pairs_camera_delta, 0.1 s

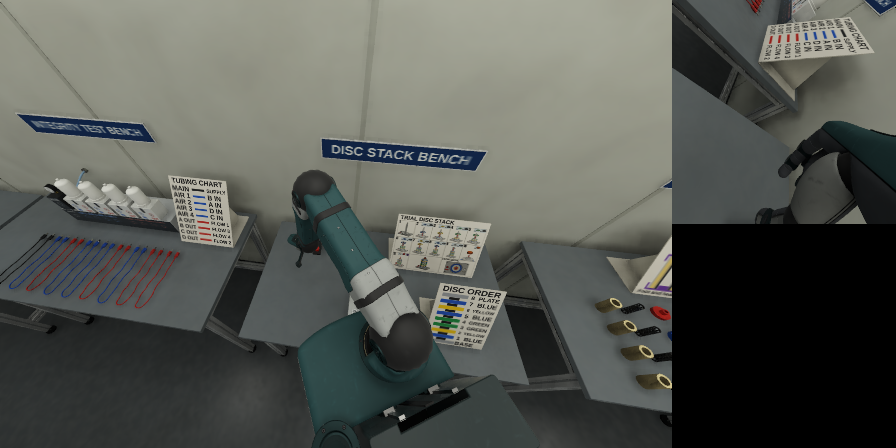R -166 109 1056, 17 39 90, -80 -48 36, 25, tips 15 19 124, 15 74 125, 6 43 74. Base. Camera 1076, 0 -62 -79

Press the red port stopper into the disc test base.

position x=+20 y=+1 z=+50 rotation rx=+1.5 ry=+1.8 rz=-0.1 grip=+1 thumb thumb_x=+0 thumb_y=+1 thumb_z=+0 index index_x=+0 index_y=+0 index_z=+0 middle middle_x=+0 middle_y=+0 middle_z=+0 | base forward=+0 left=+0 turn_left=+0.0
